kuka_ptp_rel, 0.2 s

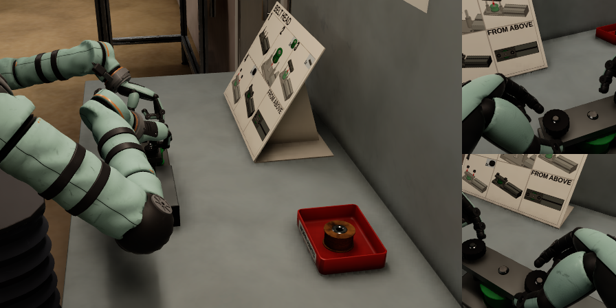R joints 41 30 -57 121 35 -97 138, 439 5 78, 19 55 -81, 94 -33 0, 25, tips 14 13 105, 13 64 105, 6 37 62. L joints 32 41 -30 105 82 -65 52, 479 99 79, -20 -56 -81, -94 33 0, 25, tips 13 -13 104, 13 -65 105, 5 -36 62. Torso joints 290. Base. Camera -78 -1032 664, 50 73 -47, 82 -57 0

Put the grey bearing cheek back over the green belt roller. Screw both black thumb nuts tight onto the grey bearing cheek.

R: PTP_REL {A1 0.06, A2 2.01, A3 -0.14, A4 0.89, A5 0.40, A6 3.45, A7 -2.38}
R: GRIP(16.0)
R: SET_thumb({thumb_x -4.2, thumb_y 7.5, thumb_z -0.1})
R: SET_index({index_x 0.0, index_y -8.3, index_z 0.0})
L: PTP_REL {A1 -0.80, A2 -0.35, A3 -0.16, A4 1.66, A5 -3.34, A6 0.01, A7 3.95}
L: GRIP(15.8)
L: SET_thumb({thumb_x 0.3, thumb_y -8.7, thumb_z 0.1})
L: SET_index({index_x 0.0, index_y 9.3, index_z 0.0})
